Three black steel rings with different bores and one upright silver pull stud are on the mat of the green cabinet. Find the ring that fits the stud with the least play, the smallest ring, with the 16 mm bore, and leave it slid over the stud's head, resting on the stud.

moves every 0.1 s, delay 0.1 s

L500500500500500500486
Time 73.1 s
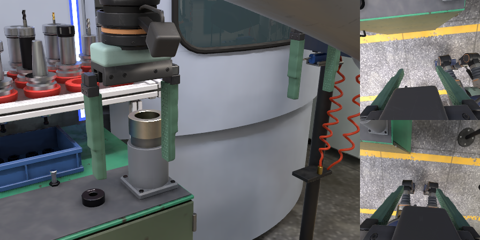C519 R556548421500600501584500554080e618491456 L486554359499600500584500555080e496489289

L498502504502500501500
L495506510504501502500
L491511519506502503500
L487516528507503504500
L485519533508503504500e487510517
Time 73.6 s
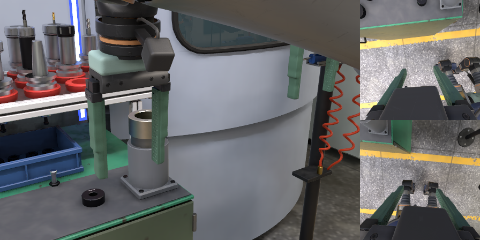C519 R556548421500600501584500554080e618491456 L483557365496600507585500553066e494492290

L483521535508502504500e491490522
L482521538509503505500e492483527
L481523542510503505500
L480524544511503506500
L480525545512504506500
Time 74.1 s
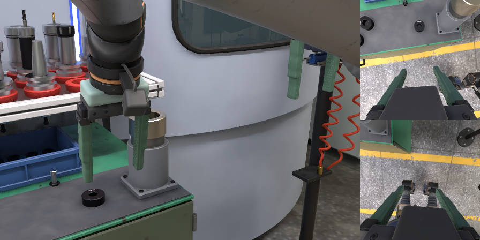C519 R556548421500600501584500554080e618491456 L475567383489597520587499549066e488489303

L480525545512504506500
L480527543511503506500
L482529541510503505500
L485527535510503504500
L488524528508503504500
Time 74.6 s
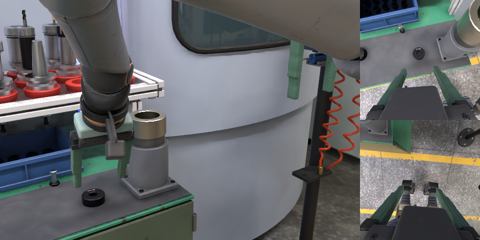C519 R556548421500600501584500554080e618491456 L463582406481590539590500544066e483490324

L493518518505502503500
L496512511503501501500e500503515
L498505505
hold
hold
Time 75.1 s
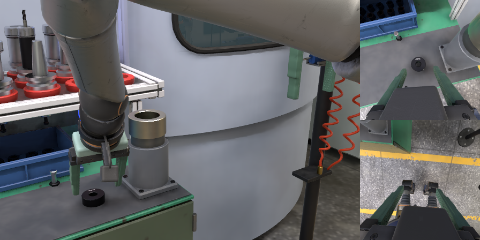C519 R556548421500600501584500554080e618491456 L459591415479586547591500542066e482493334

L497505503500500501494
L494511506
L494516509500500500500
L495517509
L497514507
